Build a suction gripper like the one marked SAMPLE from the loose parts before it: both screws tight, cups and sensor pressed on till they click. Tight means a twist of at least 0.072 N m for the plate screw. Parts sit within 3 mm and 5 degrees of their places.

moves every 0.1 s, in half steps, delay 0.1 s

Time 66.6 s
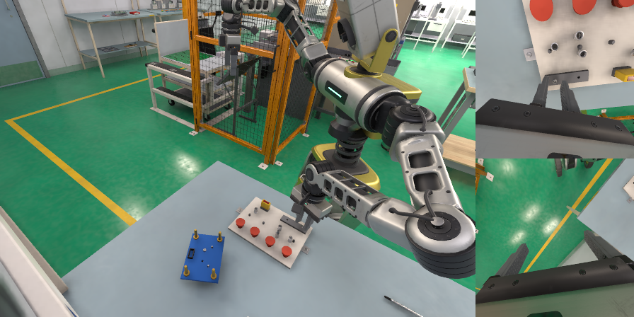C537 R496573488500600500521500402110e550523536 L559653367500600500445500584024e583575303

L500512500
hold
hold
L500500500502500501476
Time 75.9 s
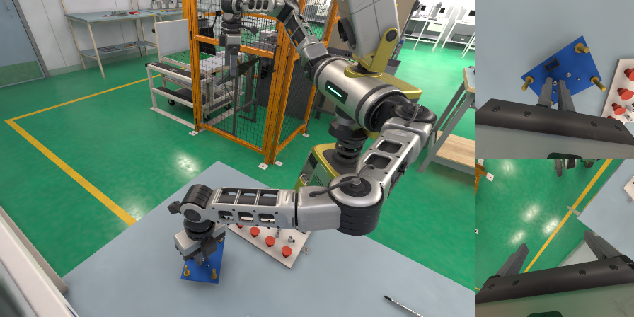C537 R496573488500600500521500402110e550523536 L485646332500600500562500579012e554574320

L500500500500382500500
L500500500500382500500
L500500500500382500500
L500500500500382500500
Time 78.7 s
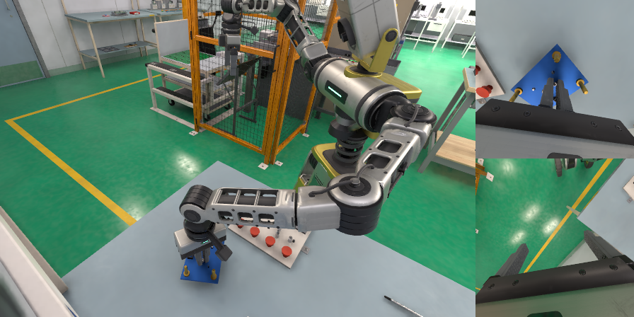C537 R496573488500600500521500402110e550523536 L485647332500600500404500472007e554574320

L499500502502618501500
L501500503502618501500
L502500501500618500500
L502500501500618500500e496494500
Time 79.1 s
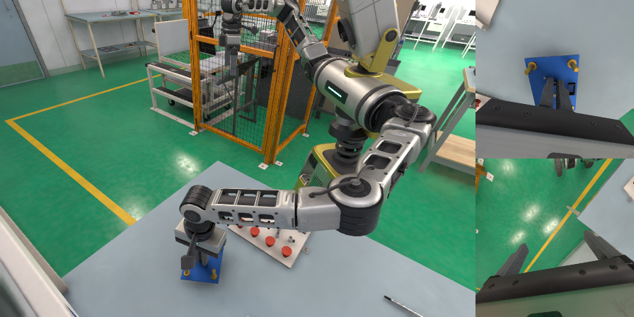C537 R496573488500600500521500402110e550523536 L485647332500600500418500557007e554574320

L500500500500618500500
L500500500500618500500
L500500500500618500500
L501500498500618500500
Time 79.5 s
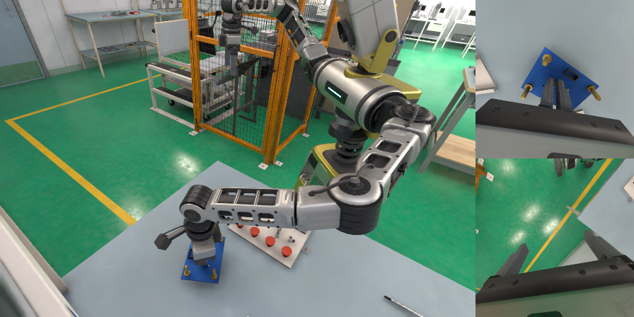C537 R496573489500600500521500402110e550524536 L485647332500600500494500600007e554574320

L501500498500618500500
L501500498500618500500
L501500498500618500500
L501500498500618500500
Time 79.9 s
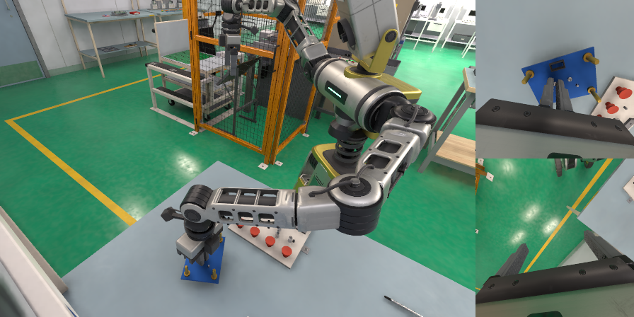C537 R496573489500600500521500402110e550524536 L485647332500600500574500567007e554574320

L501500498500618500500
L501500498500618500500
L501500498500618500500
L498500499500618500500e499494502
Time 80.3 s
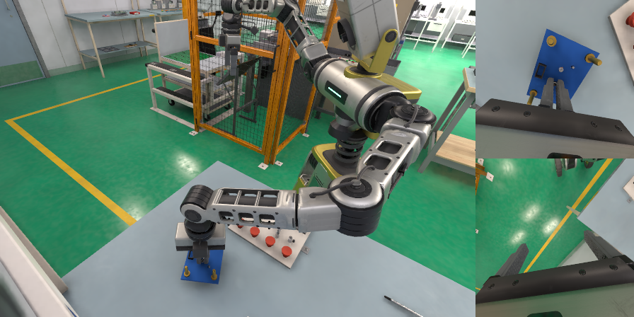C537 R496573489500600500521500402110e550524536 L485647332500600500599500484007e554575320

L498500499500618500500
L498500499500618500500
L500500500500616500500
L500500500500606500500
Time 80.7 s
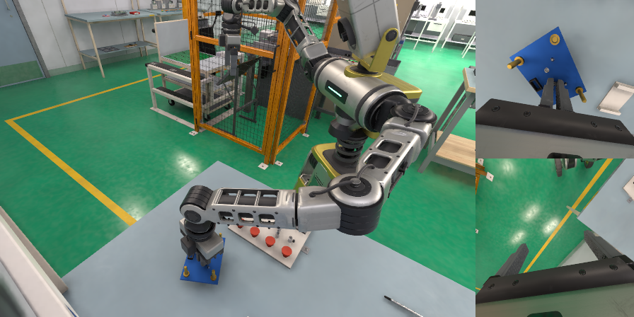C537 R496573488500600500521500402110e550523536 L485647332500600500550500413007e554574320

L499500502500590500500
L499500502500566500500
L499500502500540500515
L499500502500520500505
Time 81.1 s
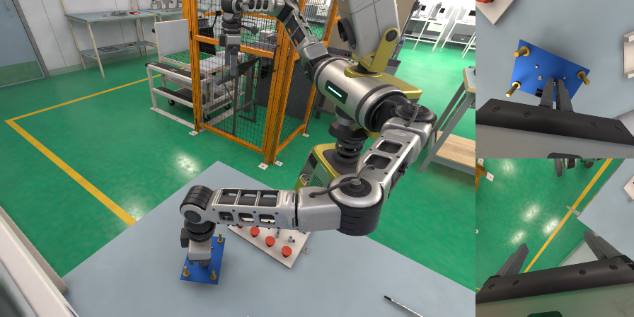C537 R496573488500600500521500402110e550523536 L485647332500600500501500400016e554574320

hold
hold
hold
L500498500
L500498500500492500500
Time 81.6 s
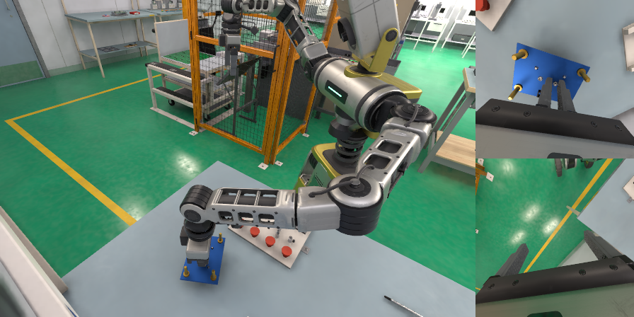C537 R496573488500600500521500402110e550523536 L485647332500600500498500400012e554574320

L500498500500450500500
L500498500500404500500
L500500500500386500500
L500500500500382500500e503494499
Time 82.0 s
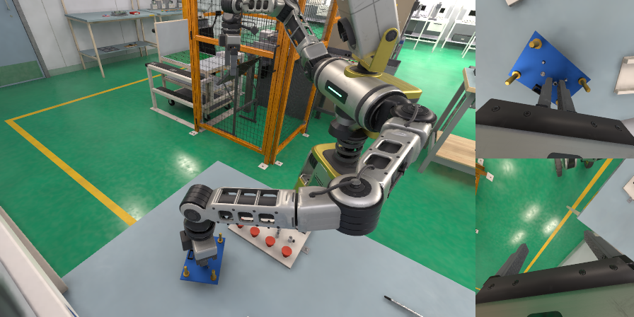C537 R496573488500600500521500402110e550523536 L485646332500600500554500416012e554574320

L500500500500382500500
L500500500500382500500
L500500500500382500500
L500500500500382500500
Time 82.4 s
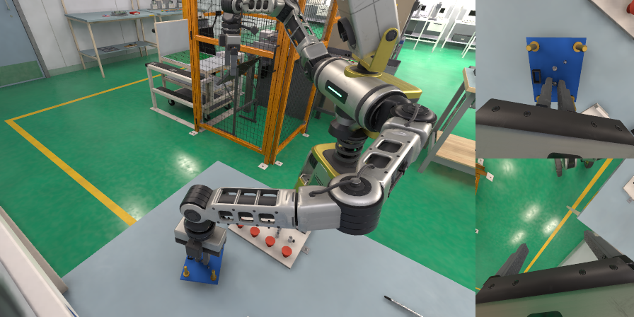C537 R496573488500600500521500402110e550523536 L485646332500600500599500490012e554574320

L500500500500382500500
L500500500500382500500
L500500500500382500500
L500500500500382500500e498494499
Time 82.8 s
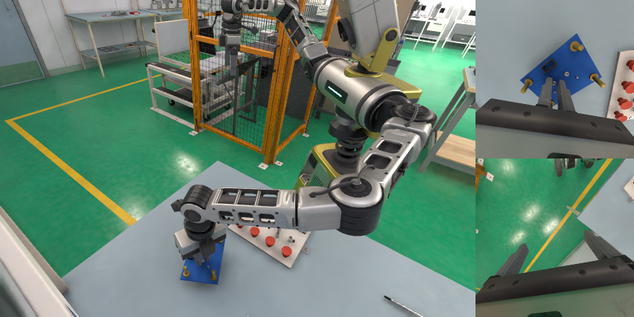C537 R496573488500600500521500402110e550523536 L485646332500600500570500571012e554574320

L500500500500382500500
L500498500500382500500
L500500500498382499500
L500500500498382499500
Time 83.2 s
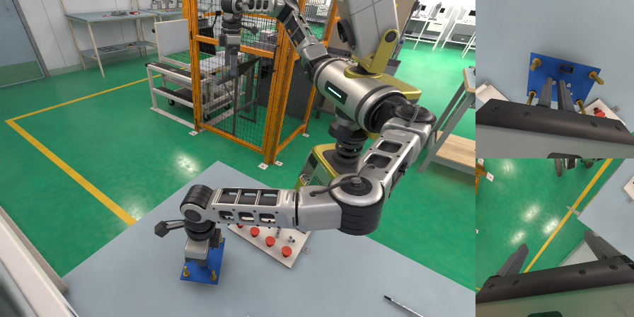C537 R496573488500600500521500402110e550524536 L485646332500600500488500599012e554574320

L500500500500382500500
L500500500500382500500
L500500500500382500500
L500500500500382500500
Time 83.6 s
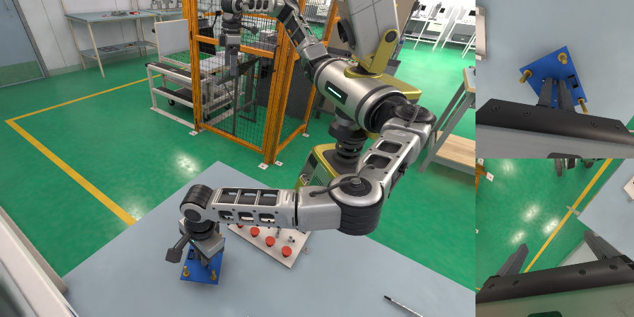C537 R496573488500600500521500402110e550524536 L485646332500600500415500553012e554574320

L500500500500382500500e500494500
L500500500500382500500
L500500500500382500500
L500500500500382500500
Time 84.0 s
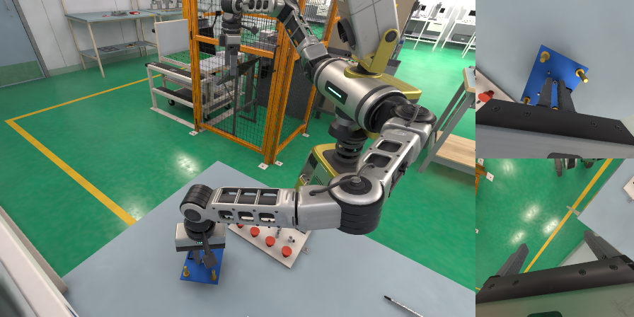C537 R496573488500600500521500402110e550523536 L485646332500600500406500467012e554574320

L500500500500382500500
L500500500500390500500
L500500500500430500500
L500500500
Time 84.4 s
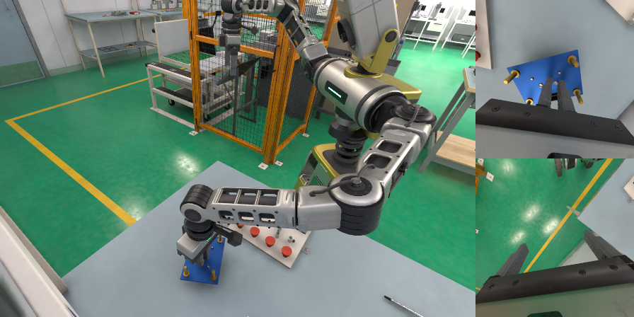C537 R496573488500600500521500402110e550523536 L485646332500600500453500412012e554574320

hold
hold
L501502498
L500504496500500500488
hold
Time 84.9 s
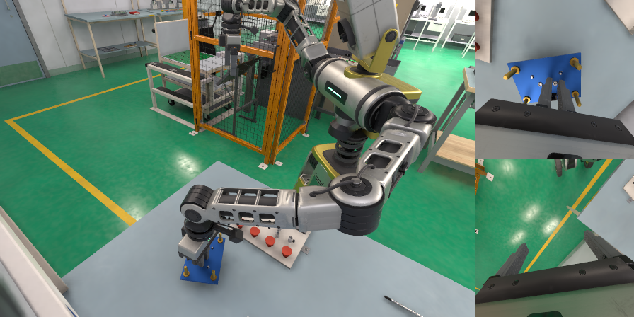C537 R496573488500600500521500402110e550523536 L485647332500600500454500411008e554574320

hold
hold
L500500500500508500500
L500500500500550500500
L500500500500594500500
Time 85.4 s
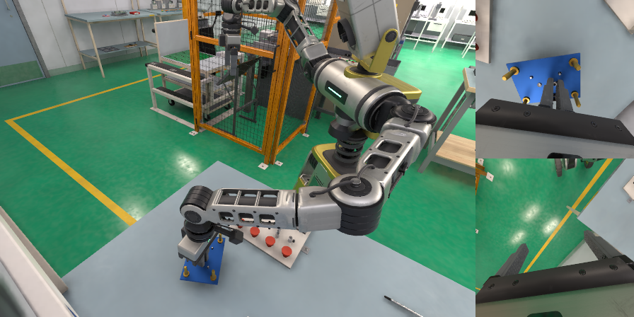C537 R496573488500600500521500402110e550523536 L485647332500600500448500415007e554574320

L500500500500614500500
L500500500500618500500
L500500500500618500500
L500500500500618500500e497494501
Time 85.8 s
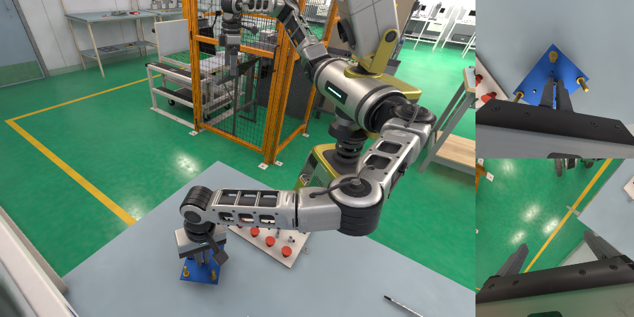C537 R496573488500600500521500402110e550523536 L485647332500600500401500483007e554575320

L502500501500618500500
L502500501500618500500
L502500501500618500500
L500500500500618500500
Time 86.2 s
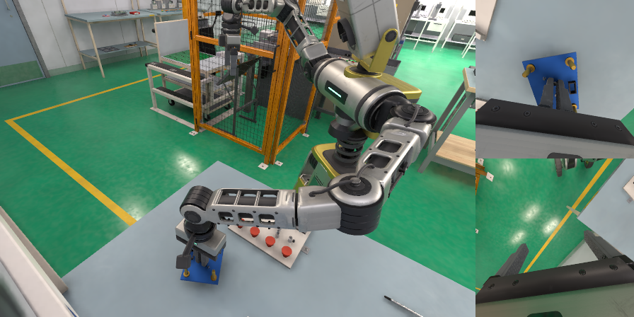C537 R496573488500600500521500402110e550523536 L485647332500600500425500566007e554574320

L500500500500618500500
L500500500500618500500
L500500500500618500500
L500500500500618500500
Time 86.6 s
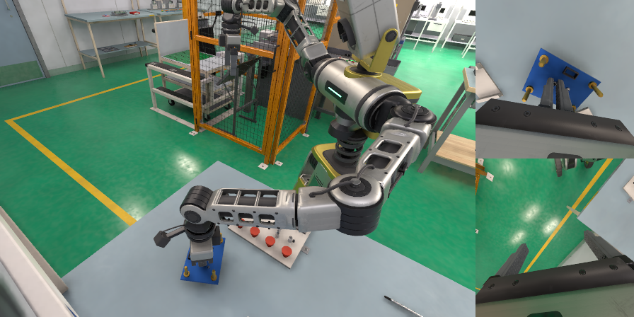C537 R496573488500600500521500402110e550523536 L485647332500600500505500600007e554574320

L501500498500618500500
L501500498500618500500
L501500498500618500500
L501500498500618500500e500494500
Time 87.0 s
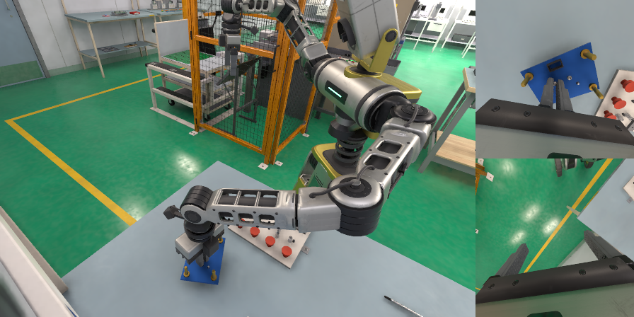C537 R496573489500600500521500402110e550523536 L485647332500600500581500558007e554575320

L501500498500616500500
L501500498500618500500
L500500500500618500500
L500500500500618500500
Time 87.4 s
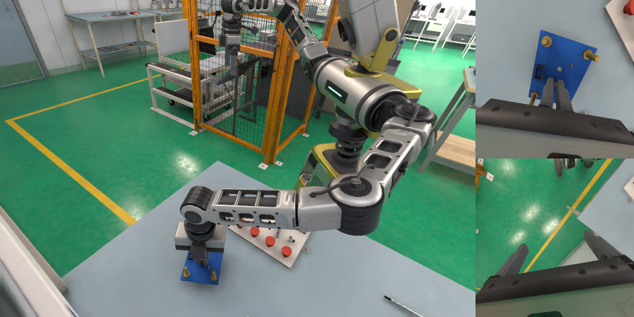C537 R496573489500600500521500402110e550523536 L485647332500600500596500473007e554574320

L498500499500618500500
L498500499500616500500
L498500499500606500500
L499500502500590500500
